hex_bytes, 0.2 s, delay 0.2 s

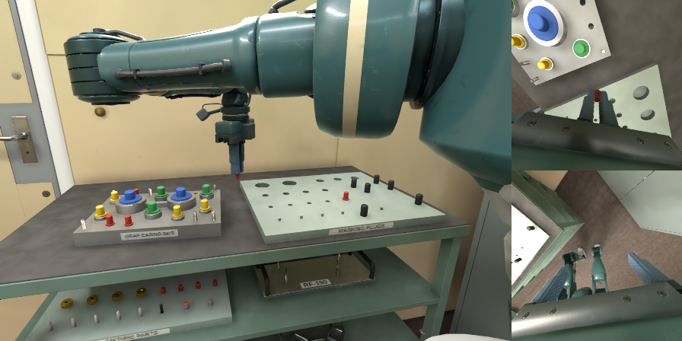R 583 43 437, 0 100 0, 94 0 -35, 110. L -48 189 650, 1 100 0, 45 0 89, 10. Base. Camera 292, 0 29 96, 100 1 0

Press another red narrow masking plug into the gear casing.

800800800800800800000A1072582F800800800FFF800800800
